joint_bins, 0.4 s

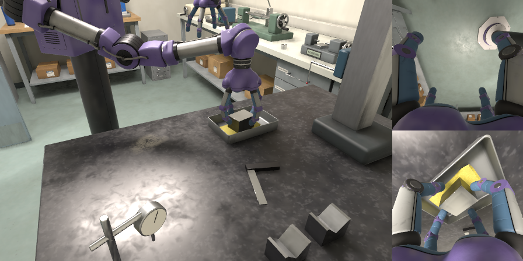R joints 57 -17 43 27 -122 87, 764 -84 52, 7 -8 -99, 83 -55 10, 89, tips 0 -54 179, 54 0 179, 0 55 179, -55 0 179. L joints -8 131 121 -78 74 -85, 444 406 243, 0 0 -100, 0 -100 0, 195, tips 0 110 179, 110 0 179, 0 -110 179, -110 0 179. Camera 955 -931 528, -34 77 -53, 92 39 -2

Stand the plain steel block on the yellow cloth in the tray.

132 128 142 145 102 141 115 128 128 128 128 128 128 128 128 128 128 128 128 128 128 128 128 128 128 255 128 128 128 128 128 128 128 128 128 128 128 128
